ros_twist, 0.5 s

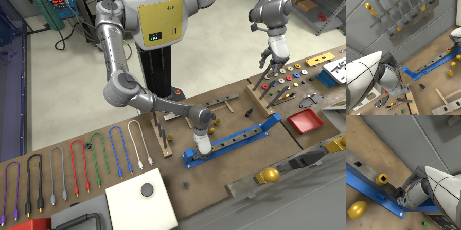R 711 -39 873, 0 -21 -98, 100 -1 0, 13, tips 15 30 134, 17 70 136, 7 49 68, -11 46 60. L 541 334 1147, 0 0 -100, -100 0 0, 24, tips 14 -22 134, 16 -79 135, 7 -47 80, -11 -44 71. Base. Camera 881 -251 1727, -44 18 -88, 38 93 0

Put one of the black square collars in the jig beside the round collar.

right_twist: {linear: {x: 0.001, y: -0.001, z: -0.006}, angular: {x: 0.00, y: -0.05, z: 0.00}}
right_gripper: {position: 0.000}
right_thumb: {thumb_x: 0.000, thumb_y: 0.000, thumb_z: 0.000}
right_index: {index_x: 0.000, index_y: 0.000, index_z: 0.000}
right_middle: {middle_x: 0.000, middle_y: 0.000, middle_z: 0.000}
right_ring: {ring_x: 0.000, ring_y: 0.000, ring_z: 0.000}
left_twist: {linear: {x: 0.000, y: 0.000, z: 0.000}, angular: {x: 0.00, y: 0.00, z: 0.00}}
left_gripper: {position: 0.024}
left_thumb: {thumb_x: 0.000, thumb_y: 0.000, thumb_z: 0.000}
left_index: {index_x: 0.000, index_y: 0.000, index_z: 0.000}
left_middle: {middle_x: 0.000, middle_y: 0.000, middle_z: 0.000}
left_ring: {ring_x: 0.000, ring_y: 0.000, ring_z: 0.000}
cmd_vel: {linear: {x: 0.000, y: 0.000}, angular: {z: 0.000}}
